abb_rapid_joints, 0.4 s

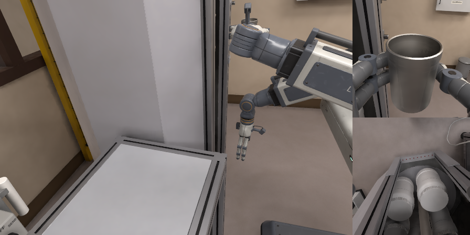R joints 12 60 8 0 -61 -90, 413 -247 710, -1 0 -100, 21 98 0, 126, tips 0 -75 146, 12 74 147, -12 74 147. L joints -17 106 9 79 -76 19, 439 -196 1259, -2 -99 -12, -100 2 0, 42, tips 0 31 145, 12 -27 147, -12 -28 147. Torso joints 657. Camera 436 631 1437, 28 -80 -53, -96 -28 -9
T_ROB_R: MoveAbsJ [12.0,60.4,7.8,0.1,-60.7,-90.0], vmax, fine, tool0;
T_ROB_R: g_MoveTo 126.1;
T_ROB_R: Set_thumb [0.0,-74.9,145.6];
T_ROB_R: Set_index [11.5,73.6,146.7];
T_ROB_R: Set_middle [-11.5,73.6,146.7];
T_ROB_L: MoveAbsJ [-17.4,106.5,9.3,78.7,-76.4,18.7], vmax, fine, tool0;
T_ROB_L: g_MoveTo 41.8;
T_ROB_L: Set_thumb [0.0,31.4,145.1];
T_ROB_L: Set_index [11.5,-27.2,146.6];
T_ROB_L: Set_middle [-11.5,-27.8,146.6];
Set_torso [656.5];

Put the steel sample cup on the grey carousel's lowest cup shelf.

T_ROB_L: MoveAbsJ [-23.9,106.8,10.6,71.9,-62.0,23.2], vmax, fine, tool0;
T_ROB_L: g_MoveTo 27.2;
T_ROB_L: Set_thumb [0.0,14.7,141.1];
T_ROB_L: Set_index [11.5,-14.0,143.5];
T_ROB_L: Set_middle [-11.5,-14.4,143.4];
